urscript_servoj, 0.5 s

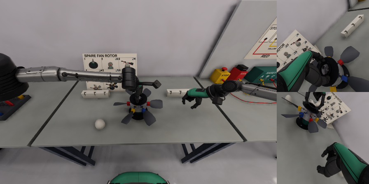R joints 110 78 -124 106 106 -37 -28, 468 -299 102, -1 0 -100, 70 71 -1, 20, tips 15 23 124, 16 71 126, 6 44 74, -10 40 66, -21 39 60. L joints 99 30 -104 110 53 -68 80, 487 0 153, 0 0 -100, -98 18 0, 48, tips 16 -15 124, 24 -78 125, 6 -78 125, -10 -43 56, -22 -41 51. Torso joints 296. Base. Head 0 39. Camera 118 0 537, 73 0 -69, 0 -100 0
servoj([1.9135, 1.3582, -2.1594, 1.8518, 1.8426, -0.6495, -0.4950]) # right
rq_move(203) # right
set_thumb([0.015, 0.023, 0.124]) # right
set_index([0.016, 0.071, 0.126]) # right
set_middle([0.006, 0.044, 0.074]) # right
set_ring([-0.010, 0.040, 0.066]) # right
set_little([-0.021, 0.039, 0.060]) # right
servoj([1.7357, 0.5310, -1.8076, 1.9225, 0.9308, -1.1833, 1.3982]) # left
rq_move(128) # left
set_thumb([0.016, -0.015, 0.124]) # left
set_index([0.024, -0.078, 0.125]) # left
set_middle([0.006, -0.078, 0.125]) # left
set_ring([-0.010, -0.043, 0.056]) # left
set_little([-0.022, -0.041, 0.051]) # left
set_torso([0.296])
set_base([0.000, 0.000, 0.0000])
set_head([0.0009, 0.6814])

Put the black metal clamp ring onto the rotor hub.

set_thumb([0.015, 0.022, 0.124]) # right
set_index([0.016, 0.071, 0.125]) # right
servoj([1.7248, 0.5286, -1.8122, 1.9154, 0.9176, -1.1755, 1.4004]) # left
rq_move(168) # left
set_thumb([0.018, -0.038, 0.119]) # left
set_index([0.023, -0.067, 0.124]) # left
set_middle([0.006, -0.068, 0.123]) # left
set_little([-0.021, -0.041, 0.052]) # left
set_base([0.000, 0.000, 0.0002])
